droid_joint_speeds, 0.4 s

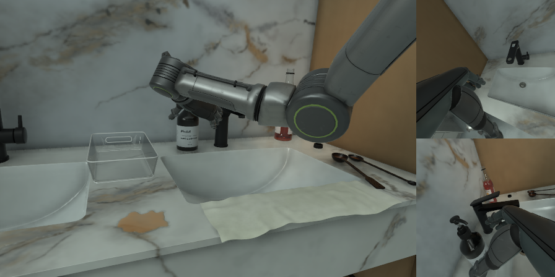R joints 22 30 78 -31 -95 145, 646 -693 946, 56 -56 -61, -71 -70 0, 110, tips 18 -8 148, 25 120 149, 5 119 149, -15 121 145, -33 115 126. L joints 63 -19 89 -21 -113 17, 706 -61 1214, 0 0 -100, -100 0 0, 114, tips 18 13 147, 25 -124 148, 5 -124 149, -15 -125 145, -33 -123 122. Torso joints 842. Camera 259 51 1085, 39 -89 -25, -91 -41 4

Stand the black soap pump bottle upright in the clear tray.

[0.18, 0.01, -0.54, -0.02, 0.33, 0.16, 0.04, 0.000, 0.000, 0.000, 0.000, 0.000, 0.000, 0.000, 0.000, 0.000, 0.000, 0.000, 0.000, 0.000, 0.000, 0.000, 0.00, 0.00, 0.00, 0.00, 0.00, 0.00, 0.00, 0.000, 0.000, 0.000, 0.000, 0.000, 0.000, 0.000, 0.000, 0.000, 0.000, 0.000, 0.000, 0.000, 0.000, 0.000, 0.000]
